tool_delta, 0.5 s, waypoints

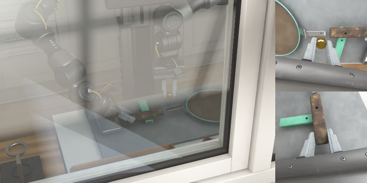R -65 944 1347, 73 65 22, 30 0 -96, 29. L 80 877 1391, 1 100 1, -100 1 -4, 22. Camera 1003, -2 53 85, 100 4 0

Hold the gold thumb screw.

R492498491501500500472 L500499500500500500491
